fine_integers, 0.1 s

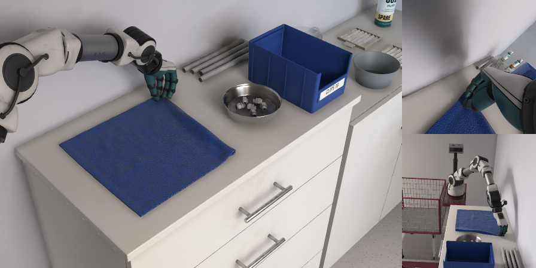R 612 -833 967, 0 1 -100, 36 -93 0, 5, tips 15 37 124, 22 57 125, 4 57 125, -13 57 122. Camera -342 -94 1783, 57 -54 -62, -69 -73 0
61249,-83347,96705,-30816,-5822,-75,478,1481,3713,12441,2154,5714,12498,412,5667,12536,-1253,5700,12201

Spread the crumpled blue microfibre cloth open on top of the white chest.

61351,-83711,96565,-30902,-5457,-40,574,1446,3662,12434,2177,5857,12538,406,5798,12600,-1255,5696,12203
